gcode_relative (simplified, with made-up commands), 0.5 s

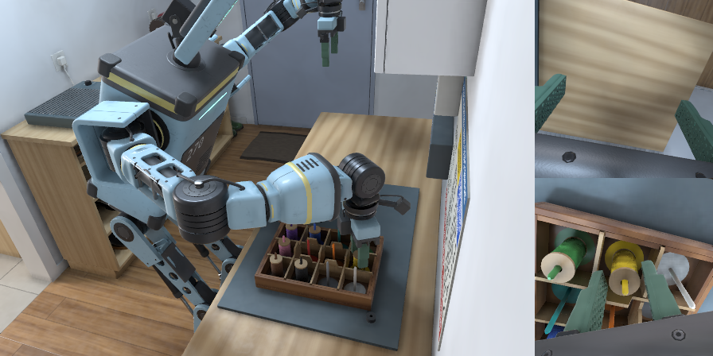R 594 -244 66, 1 -1 -100, 46 -89 1, 36. L 401 344 308, 0 0 -100, 0 100 0, 110. Base. Camera 700 -957 751, -33 77 -55, 94 33 -9

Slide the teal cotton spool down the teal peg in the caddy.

T1 G91 G1 X-15.1 Y33.4 Z45.0 A0.0 B0.0 C0.0 S40.0
